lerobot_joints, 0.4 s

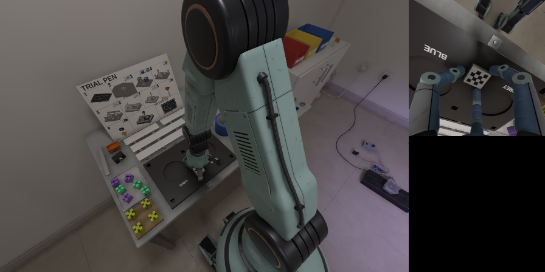R joints 4 22 138 5 12 -100, 299 -23 37, -1 1 -100, 0 100 1, 53, tips 0 -34 147, 31 18 147, -30 17 147. Torso joints 270. Base. Camera 30 163 710, 47 -38 -80, -63 -78 0
{"j1.pos": 4.3, "j2.pos": 22.0, "j3.pos": 138.0, "j4.pos": 5.4, "j5.pos": 12.3, "j6.pos": -99.7, "grip.pos": 37, "thumb_x.pos": 0.0, "thumb_y.pos": -33.6, "thumb_z.pos": 146.8, "index_x.pos": 30.6, "index_y.pos": 18.0, "index_z.pos": 147.1, "middle_x.pos": -29.8, "middle_y.pos": 17.4, "middle_z.pos": 146.9, "t1.pos": 269.7, "forward.pos": 0.0, "left.pos": 0.0, "turn_left.pos": 0.0}

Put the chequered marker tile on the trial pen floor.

{"j1.pos": 4.3, "j2.pos": 21.6, "j3.pos": 138.0, "j4.pos": 5.2, "j5.pos": 12.7, "j6.pos": -99.5, "grip.pos": 37, "thumb_x.pos": 0.0, "thumb_y.pos": -34.0, "thumb_z.pos": 146.8, "index_x.pos": 29.4, "index_y.pos": 17.1, "index_z.pos": 146.2, "middle_x.pos": -29.8, "middle_y.pos": 17.2, "middle_z.pos": 146.7, "t1.pos": 269.7, "forward.pos": -0.1, "left.pos": 0.1, "turn_left.pos": 0.0}
